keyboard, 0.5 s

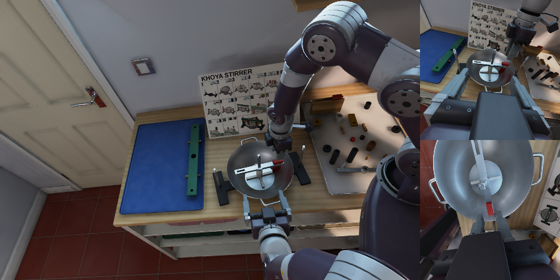R 110 767 473, 0 100 0, -19 0 98, 29. L 35 709 282, -5 40 92, 100 0 5, 94. Base. Camera 937, -14 80 58, 98 18 0

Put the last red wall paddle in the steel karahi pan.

R> d1 r4 w2
